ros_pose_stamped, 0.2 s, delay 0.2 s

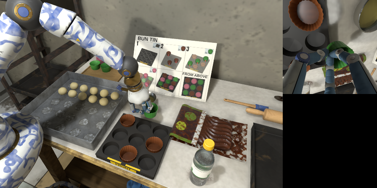R 471 -378 101, 21 -14 -97, 80 -55 25, 1, tips 0 -11 147, 6 4 146, -6 4 146. Base. Camera -77 -647 706, 68 35 -64, 44 -90 -3
pose: {position: {x: 0.4706, y: -0.3777, z: 0.1007}, orientation: {x: 0.878, y: 0.462, z: 0.059, w: 0.110}}
gripper: {position: 0.0008}
thumb: {thumb_x: 0.0000, thumb_y: -0.0109, thumb_z: 0.1467}
index: {index_x: 0.0059, index_y: 0.0038, index_z: 0.1464}
middle: {middle_x: -0.0060, middle_y: 0.0039, middle_z: 0.1463}
base: {forward: 0.0000, left: 0.0000, turn_left: 0.000}

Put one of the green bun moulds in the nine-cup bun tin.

pose: {position: {x: 0.4321, y: -0.4412, z: 0.0723}, orientation: {x: 0.902, y: 0.416, z: 0.048, w: 0.105}}
gripper: {position: 0.0000}
thumb: {thumb_x: 0.0000, thumb_y: -0.0044, thumb_z: 0.1430}
index: {index_x: -0.0014, index_y: -0.0009, index_z: 0.1417}
middle: {middle_x: 0.0009, middle_y: -0.0008, middle_z: 0.1418}
base: {forward: 0.0000, left: 0.0001, turn_left: 0.000}
